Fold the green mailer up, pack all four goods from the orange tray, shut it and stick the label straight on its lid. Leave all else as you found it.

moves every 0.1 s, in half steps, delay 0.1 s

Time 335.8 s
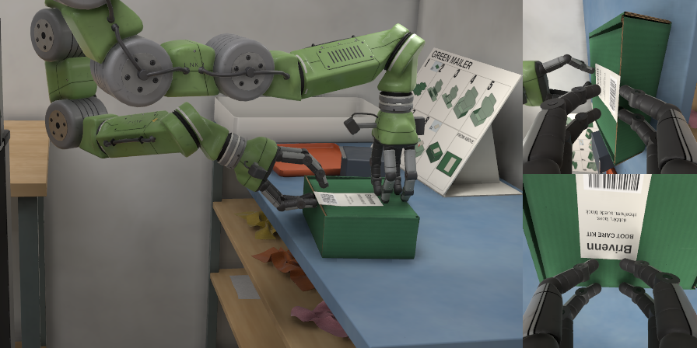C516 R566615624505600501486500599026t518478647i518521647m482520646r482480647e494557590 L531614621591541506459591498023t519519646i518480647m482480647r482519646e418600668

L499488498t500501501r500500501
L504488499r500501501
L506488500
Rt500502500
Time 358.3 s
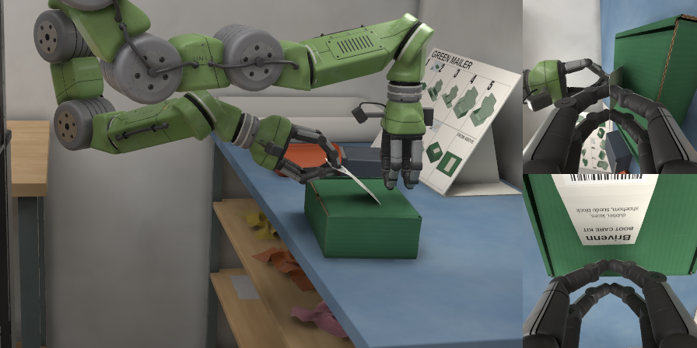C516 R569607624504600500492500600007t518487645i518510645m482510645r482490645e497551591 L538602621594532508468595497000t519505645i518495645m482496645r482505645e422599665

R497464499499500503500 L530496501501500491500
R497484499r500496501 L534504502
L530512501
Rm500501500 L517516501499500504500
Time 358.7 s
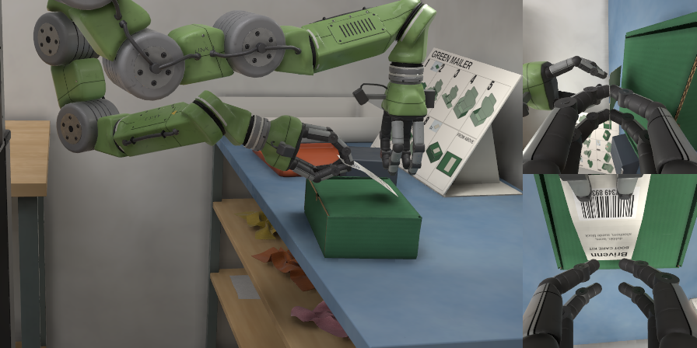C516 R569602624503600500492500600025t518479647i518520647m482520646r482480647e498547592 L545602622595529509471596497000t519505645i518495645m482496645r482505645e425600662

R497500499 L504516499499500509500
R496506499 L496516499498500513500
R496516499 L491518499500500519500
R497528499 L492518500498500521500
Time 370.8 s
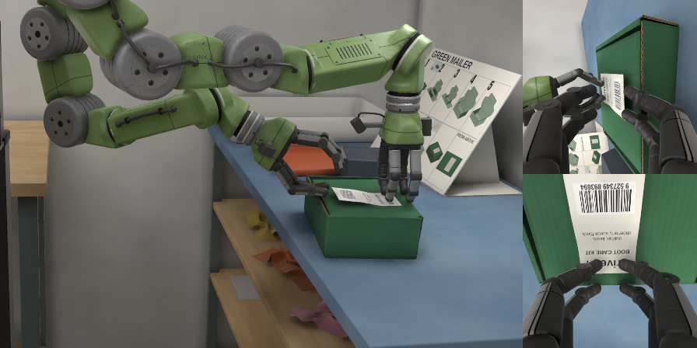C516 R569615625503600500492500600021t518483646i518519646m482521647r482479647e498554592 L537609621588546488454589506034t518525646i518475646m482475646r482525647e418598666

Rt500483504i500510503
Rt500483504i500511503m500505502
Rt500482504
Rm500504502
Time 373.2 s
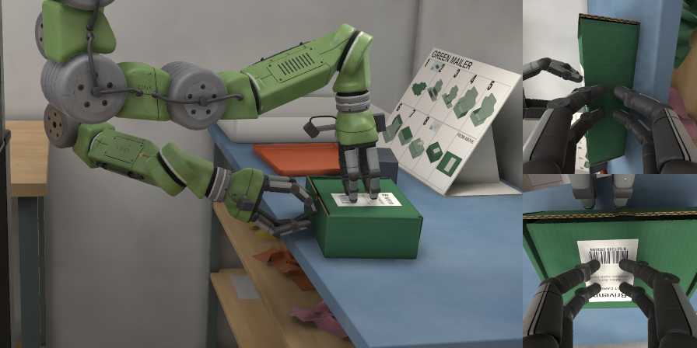C516 R550615623517599501493500600023t518481647i518520646m482521647r482479647e474568585 L528626620595531506469595498009t518513646i518488646m482487647r482512646e416600672

R467504496
R480496498t501499500
R491480499501500502500
R497458499501500504500t500499500
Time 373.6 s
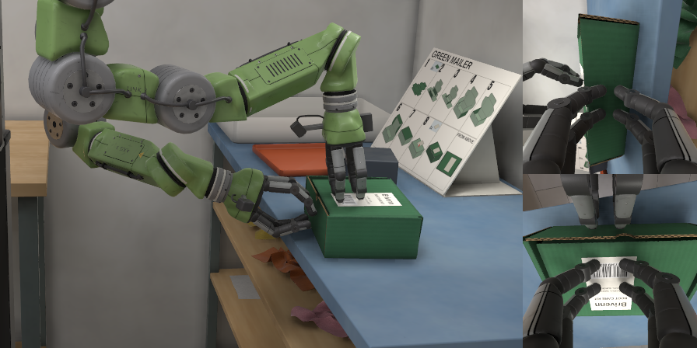C516 R546613622516599501493500600025t519480647i518521647m482521647r482479647e471568584 L528626620595531506469595498009t518513646i518488646m482487647r482512646e416600672

R506436498499500504500 L485496498
R516418497499500504500i500500499 L461490496
R522406495500500506500 L437476494
R520404492500500506500 L425456494
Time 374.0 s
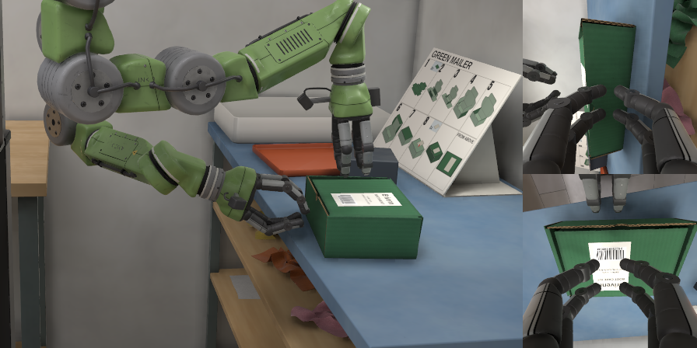C516 R549598622512599501493500600025t518479647i518521646m482521647r482479647e477558585 L521624620595531506469595498009t518513646i518488646m482487647r482513646e414599676

R514424491 L436456497
R506460494 L466476498
hold
hold
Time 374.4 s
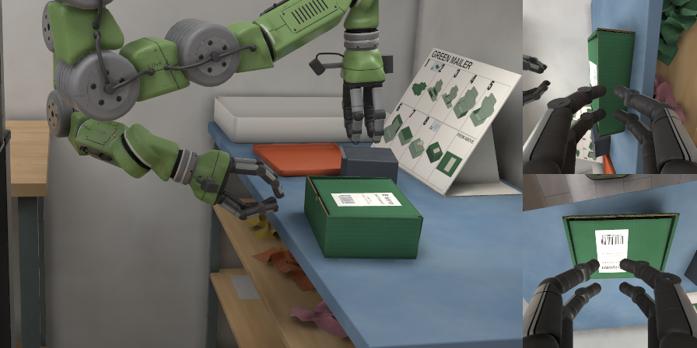C516 R551588621511599501493500600025t518479647i518521646m482521647r482479647e480551586 L513618619595531506469595497009t518513646i518488646m482487647r482513646e414598681

hold
L497498499
R496496499t500497500i500503501m500503500r500497500 L496494499t500503500i500496500m500497500r500504500
R496476499t500492500i500508501m500508500r500492500 L485480507t500509500i500491500m500491500r500509500
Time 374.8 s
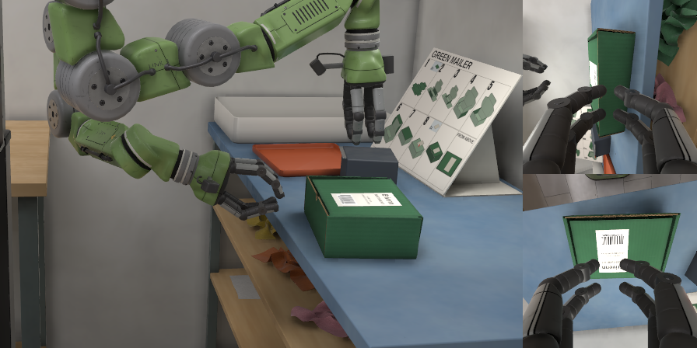C516 R551588621511599501493500600026t518479647i518521646m482521647r482479647e480551586 L513618619595531506469595498010t518513646i518487646m482487647r482513646e414598681

R497452499t500486500i500513501m500514500r500486500 L473464513t500514500i500486500m500486500r500514500
R500438500t500483500i500517500m500517500r500483500 L467452515t500517500i500482500m500482500r500517500
R498442501t500485500i500516500m500516500r500484500 L469454514t500518500i500481500m500481500r500519500
R497464499 L482470510t500517500i500482500m500482500r500518500
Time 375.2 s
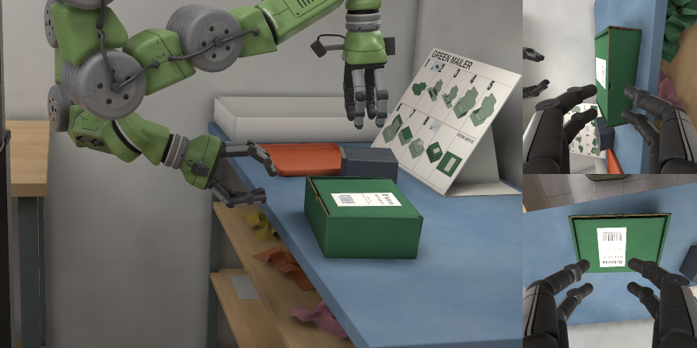C516 R551577621511599501493500600060t518461647i518537647m482537647r482463647e481543587 L507610622595531506469595498046t518531646i518470647m482469647r482530646e413595687

R497486499 L492490502r500513500
hold
Li500497500
hold
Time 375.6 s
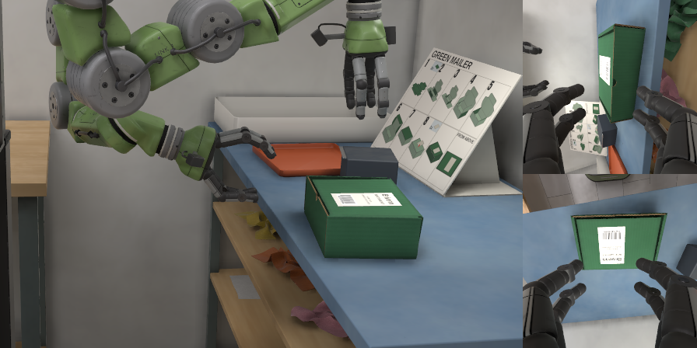C516 R551575621510599501493500600069t518457647i518543647m482543647r482457647e481542587 L506609623595531506469595498069t518543646i518458647m482458647r482542646e413595687

hold
L496498499
L494496500
L494496500
hold
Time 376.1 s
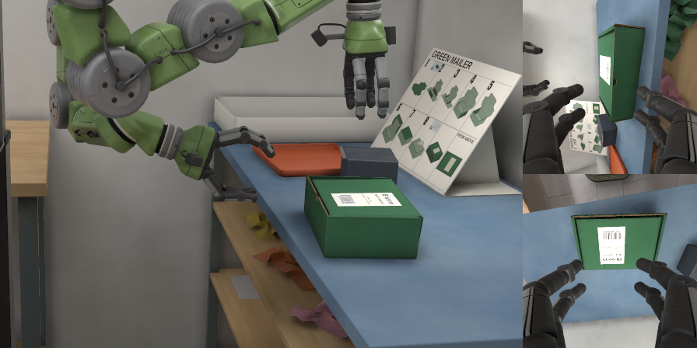C516 R551576621510599501493500600069t518457647i518543647m482543647r482457647e481542587 L505608623595531506469595498069t518543646i518458647m482457647r482543646e413595688

L497500499
hold
hold
hold
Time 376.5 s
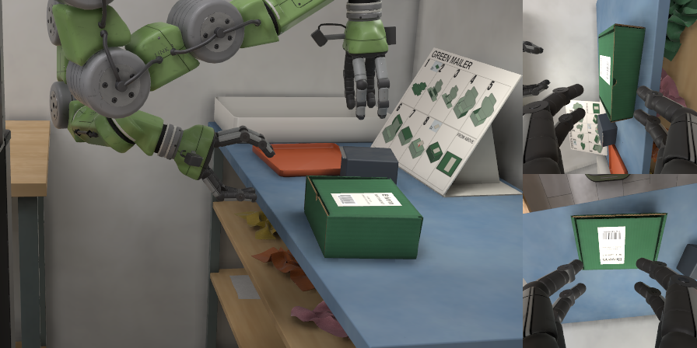C516 R551576621510599501493500600069t518457647i518543647m482543647r482457647e481542587 L505608623595531506469595498069t518543646i518458647m482457647r482543646e413595688

hold
hold
hold
hold
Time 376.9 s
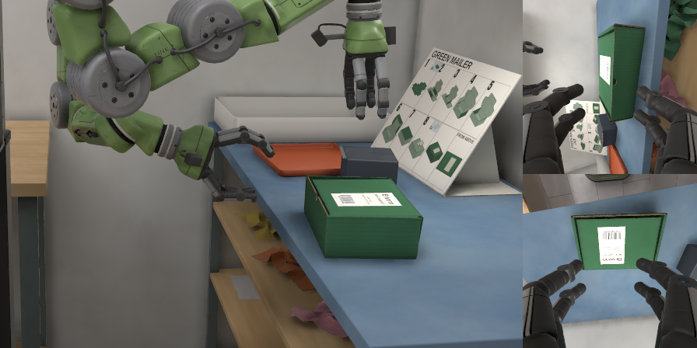C516 R551576621510599501493500600069t518457647i518543647m482543647r482457647e481542587 L505608623595531506469595498069t518543646i518458647m482457647r482543646e413595688

done
